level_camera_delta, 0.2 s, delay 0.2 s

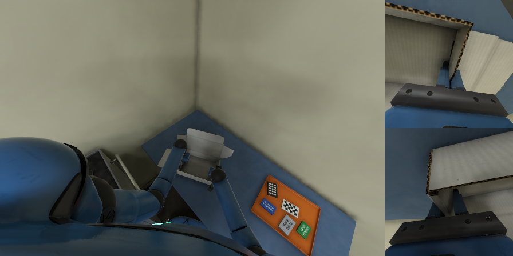R 157 856 346, 14 87 47, -95 -2 32, 23. L -67 878 421, 0 100 1, -95 0 33, 7. Base. Camera 893, 0 77 64, 100 0 0

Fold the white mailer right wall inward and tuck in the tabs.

R507506499501501497477 L498512496499500500493
